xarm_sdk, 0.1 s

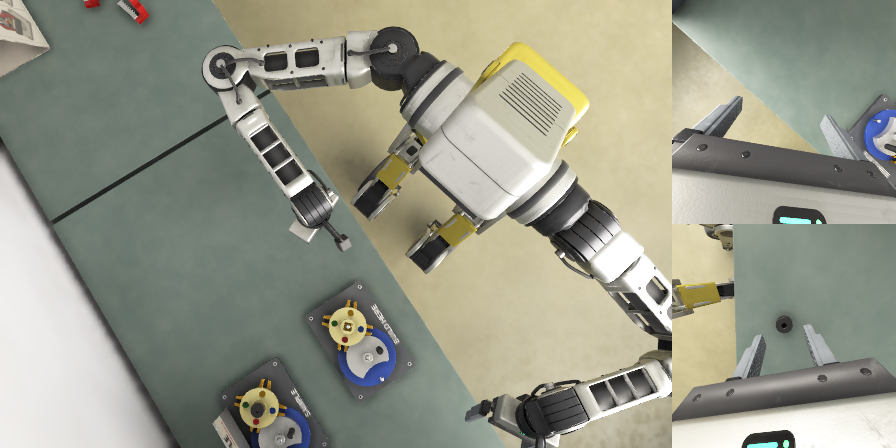R 335 -147 60, 0 0 -100, 98 18 0, 54. L 391 406 124, 42 13 -90, 29 -96 0, 110. Base. Camera 416 -24 1115, -10 -8 -99, -69 72 1
right.set_servo_cartesian([334.9, -147.4, 59.8, -180.0, -0.2, 100.1])
right.set_gripper_position(417)
left.set_servo_cartesian([391.2, 406.5, 123.8, -179.9, -26.4, 17.0])
left.set_gripper_position(850)
base.move(0.0, 0.0, 0.0)

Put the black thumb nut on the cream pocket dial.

right.set_servo_cartesian([334.9, -146.7, 40.6, -179.9, -0.2, 100.1])
left.set_servo_cartesian([390.9, 406.4, 123.9, -179.9, -26.4, 17.0])
